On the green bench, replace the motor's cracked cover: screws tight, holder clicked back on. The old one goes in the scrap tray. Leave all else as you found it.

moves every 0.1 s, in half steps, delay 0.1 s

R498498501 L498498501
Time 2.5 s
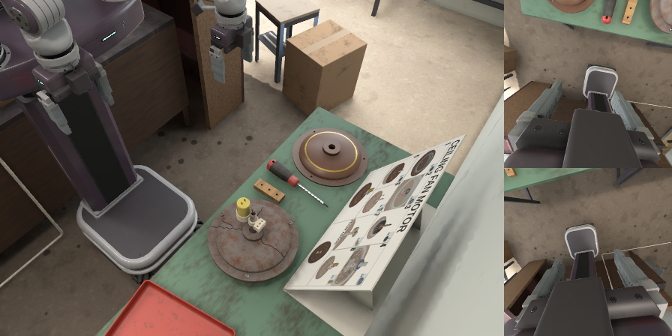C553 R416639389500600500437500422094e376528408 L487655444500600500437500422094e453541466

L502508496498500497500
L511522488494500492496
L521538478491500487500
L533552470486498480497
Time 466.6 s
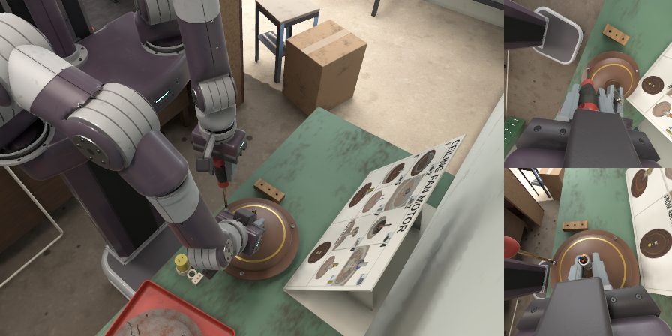C553 R501692358534571562587501451019e455589334 L483668373500600500596500473033e471546399

L500500500500454500500
L497504502499476498500
L497508502
L497508502
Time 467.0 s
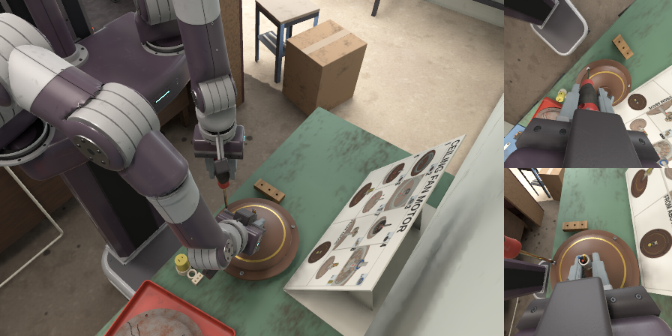C553 R501692358534571562587501451019e455589334 L483669373501600500600499495033e471547398

L498508501500502500500
L499504503500516500500
L501502504500534500500
L501502504500554500500
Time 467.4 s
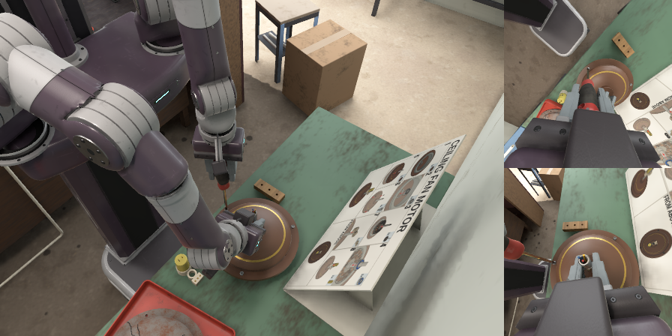C553 R501692358534571562587501451019e455589334 L483670373500600499598500483033e472548398

L501502502502572499500
L501502502502580499500
L501502502502580499500
L498502504501580497500
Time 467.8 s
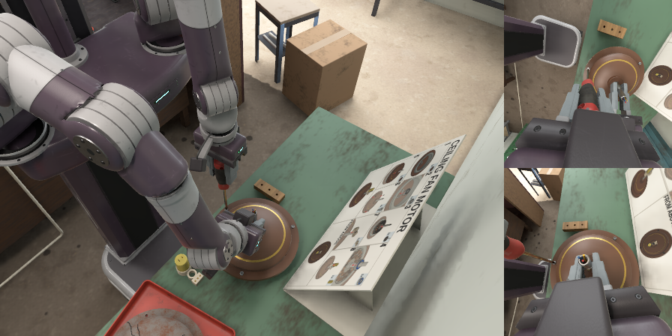C553 R501692358534571562587501451019e455589334 L483670373499600499575500434033e472548398

L497502502501582497500
L498502501502582499500
L501502502501580502500
L498502504500580500500
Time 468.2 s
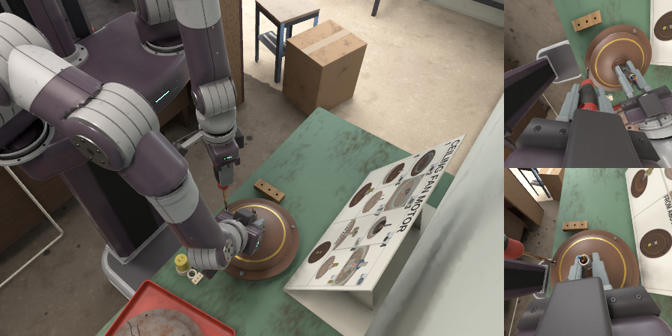C553 R501692358534571562587501451019e455589334 L483670373500600499526499403033e472548398

L498502501502582499500
L498502501502582499500
L498502504500580500500
L498502504500580500500
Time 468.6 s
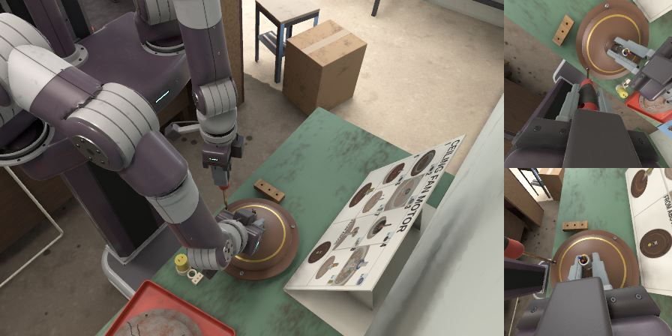C553 R501692358534571562587501451019e455589334 L483670373500600499468499405033e472548398

L497502502502582499500
L498502501502582499500
L497500502502580499500
L497500502502580499500
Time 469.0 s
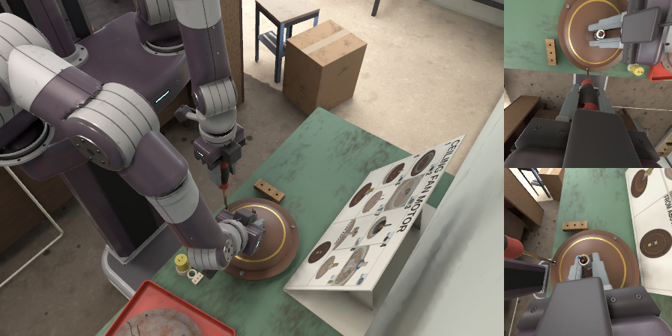C553 R501692358534571562587501451019e455589334 L483670373500600499421500439033e472548398

L501500504500582500500
L501500504500580500500
L499500503502580499500
L498500501503580498500
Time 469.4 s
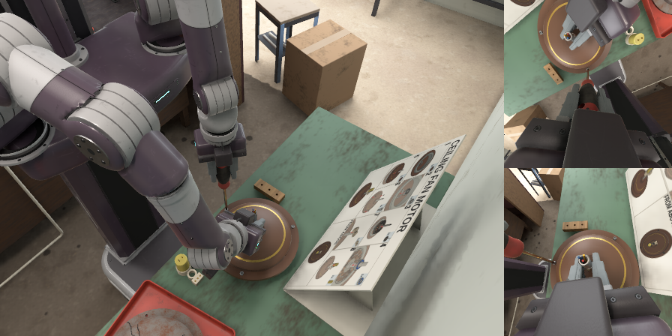C553 R501692358534571562587501451019e455589334 L483670373499600499400499494033e472548398

L499500503502580499500
L497502502501580497500
L497502502501578497500
L498502501502578499500
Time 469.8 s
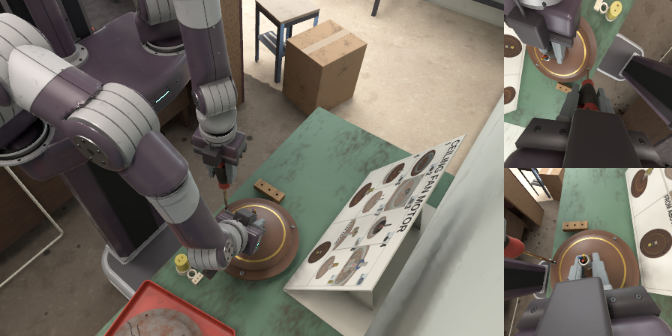C553 R501692358534571562587501451019e455589334 L483670373500600500414501551033e471548398

L499502503500580500500
L499502503500580500500
L499500503500578500500
L498500501502578499500
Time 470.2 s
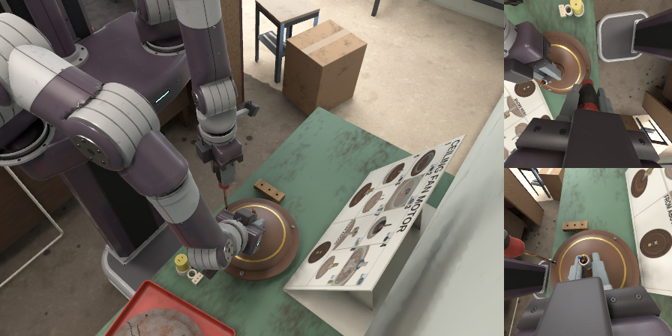C553 R501692358534571562587501451019e455589334 L483670373500600499456500590033e472548398

L498500501502576499500
L499500503500564500500
L497500502500546500500
L499496503500524500500
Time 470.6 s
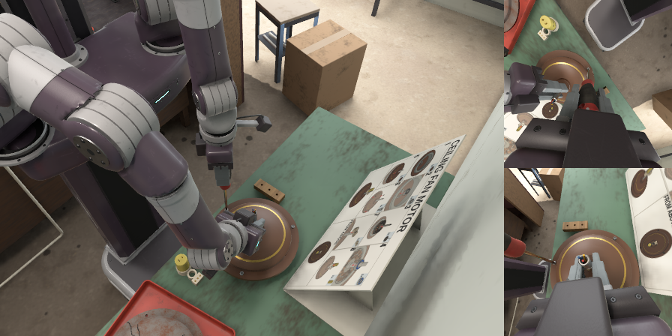C553 R501692358534571562587501451019e455589334 L483670373500600499502501600033e472548398

L499492503
L499490503
L500490500
hold
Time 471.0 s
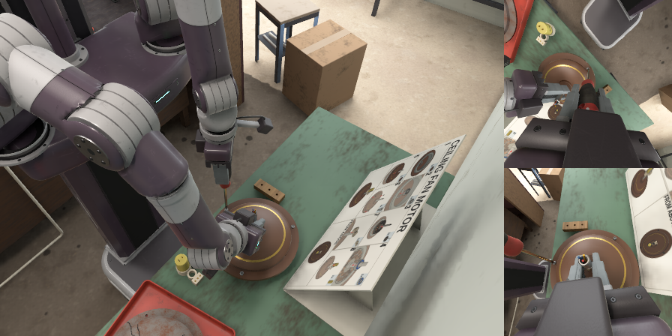C553 R501692358534571562587501451019e455589334 L483668373500600500505500600033e472547398

hold
L498498501
hold
L498498501500498500500
L498498501500484500500
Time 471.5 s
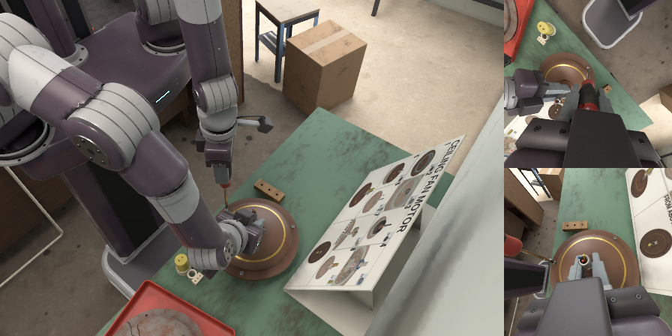C553 R501692358534571562587501451019e455589334 L483668373500600500504500600033e471547399

L498498501500466500500
L498498501500446500500
L497498499502430499500
L496498501502422499500
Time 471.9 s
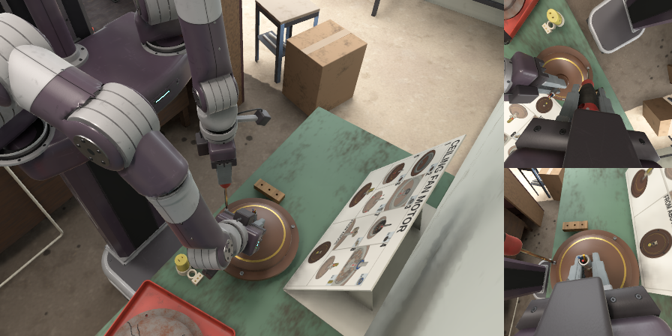C553 R501692358534571562587501451019e455589334 L483668373500600500468500595033e471547398

L497498502500420500500
L498498501500420500500
L498498501500422500500
L498498501500422500500
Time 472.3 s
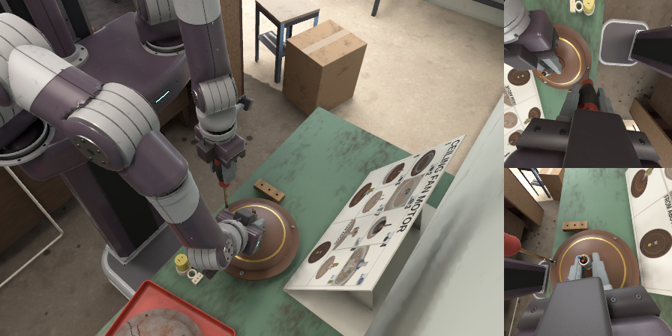C553 R501692358534571562587501451019e455589334 L483668373500600500421500561033e471547398

L498498501500420500500
L498498501500420500500
L497498499500422500500
L498498501500422500500
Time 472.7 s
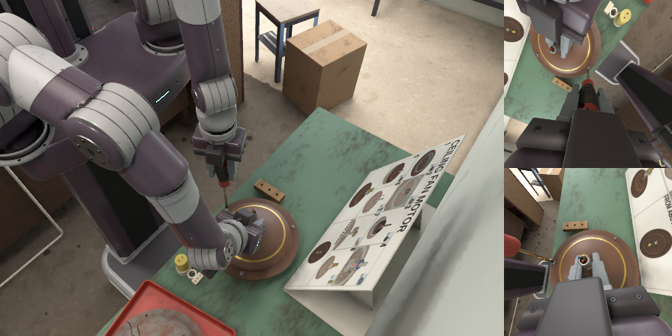C553 R501692358534571562587501451019e455589334 L483668373500600500400500507033e471547398

L498498501500420500500
L498498501500420500500
L498498501500422500500
L498498501500422500500
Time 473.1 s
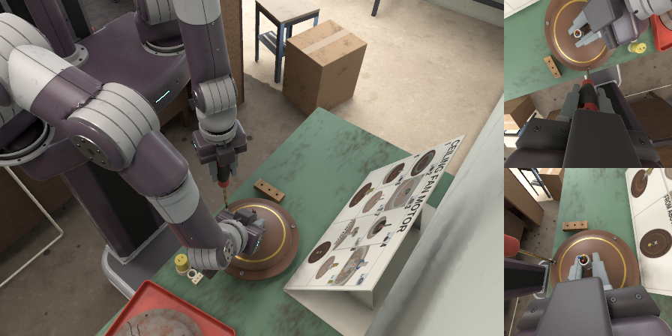C553 R501692358534571562587501451019e455589334 L483668373500600500413500450033e471547398

L498498501500420500500
L496498501499420498500
L496498501499420498500
L499498503498422501500
